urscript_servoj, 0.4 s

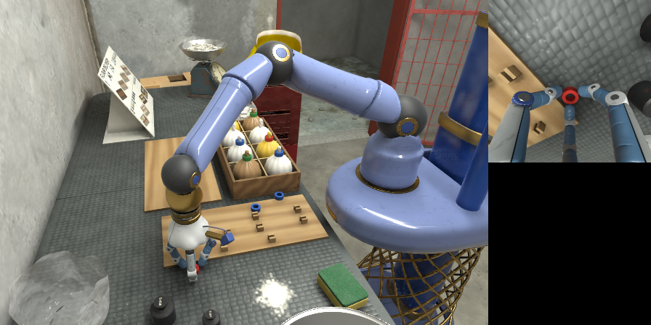R joints 19 63 51 82 -53 61 18, 594 111 18, 0 0 -100, 90 44 0, 30, tips 0 -22 147, 21 12 146, -20 12 146. Torso joints 456. Base. Camera 591 661 632, -18 -83 -53, -98 22 -1
servoj([0.3253, 1.0980, 0.8987, 1.4390, -0.9286, 1.0575, 0.3179])
rq_move(201)
set_thumb([0.000, -0.022, 0.147])
set_index([0.021, 0.012, 0.146])
set_middle([-0.020, 0.012, 0.146])
set_torso([0.456])
set_base([0.000, 0.000, 0.0000])

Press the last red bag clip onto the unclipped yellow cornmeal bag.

servoj([0.3207, 1.1068, 0.8911, 1.4362, -0.9340, 1.0480, 0.3189])
rq_move(240)
set_thumb([0.000, -0.015, 0.147])
set_index([0.016, 0.009, 0.146])
set_middle([-0.017, 0.010, 0.146])
